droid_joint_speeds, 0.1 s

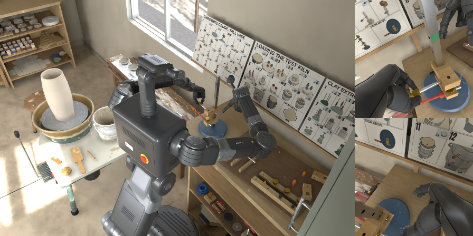R joints 74 31 -71 92 64 -72 77, 537 -42 197, -19 46 -87, 96 -12 -27, 94, tips 15 -8 124, 24 101 125, 7 101 125, -10 40 66, -22 40 59. L joints 51 43 -50 111 50 -73 48, 490 136 166, -4 -23 -97, -98 18 0, 4, tips 15 -34 124, 15 -61 125, 7 -45 63, -10 -43 56, -22 -42 51. Torso joints 379. Base. Camera -613 -739 1315, 54 51 -67, 69 -72 0

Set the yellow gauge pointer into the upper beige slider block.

[0.00, 0.00, 0.00, 0.00, 0.00, 0.00, 0.00, 0.02, 0.000, 0.000, 0.000, 0.000, 0.000, 0.000, 0.000, 0.000, 0.000, 0.000, 0.000, 0.000, 0.000, 0.000, 0.000, 0.00, -0.02, -0.01, 0.00, -0.02, -0.01, 0.02, 1.00, 0.000, 0.000, 0.000, 0.000, 0.000, 0.000, 0.000, 0.000, 0.000, 0.000, 0.000, 0.000, 0.000, 0.000, 0.000, 0.000, 0.000, 0.000, 0.00]
